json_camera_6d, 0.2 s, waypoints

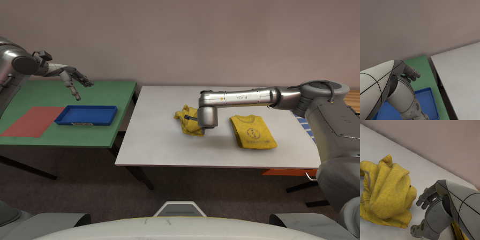R 140 45 691, 0 64 77, 46 -68 57, 46, tips 13 19 134, 25 81 135, 6 82 135, -11 83 131. L -439 -139 568, 31 65 69, 14 69 -71, 104, tips 9 10 133, 25 -112 135, 6 -113 135, -11 -113 131. Base. Head 0 50. Camera 1449, 0 -64 -77
{"right": {"position": [0.140, 0.045, 0.691], "rotation": [-0.888, -0.354, 0.294, 0.460, -0.682, 0.569], "gripper": 0.046, "thumb": [0.013, 0.019, 0.134], "index": [0.025, 0.081, 0.135], "middle": [0.006, 0.082, 0.135], "ring": [-0.011, 0.083, 0.131]}, "left": {"position": [-0.439, -0.139, 0.568], "rotation": [0.939, -0.321, -0.122, 0.142, 0.686, -0.713], "gripper": 0.104, "thumb": [0.009, 0.010, 0.133], "index": [0.025, -0.112, 0.135], "middle": [0.006, -0.113, 0.135], "ring": [-0.011, -0.113, 0.131]}, "base": [0.000, 0.000, 0.000], "head": [0.001, 0.874]}

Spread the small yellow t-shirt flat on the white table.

{"right": {"position": [0.140, 0.045, 0.691], "rotation": [-0.888, -0.354, 0.293, 0.460, -0.681, 0.570], "gripper": 0.046, "thumb": [0.014, 0.019, 0.134], "index": [0.025, 0.081, 0.135], "middle": [0.006, 0.081, 0.135], "ring": [-0.011, 0.082, 0.131]}, "left": {"position": [-0.355, -0.146, 0.650], "rotation": [0.932, -0.334, -0.143, 0.124, 0.662, -0.739], "gripper": 0.104, "thumb": [0.009, 0.010, 0.133], "index": [0.025, -0.112, 0.135], "middle": [0.006, -0.113, 0.135], "ring": [-0.011, -0.113, 0.131]}, "base": [0.000, 0.000, 0.000], "head": [0.002, 0.874]}
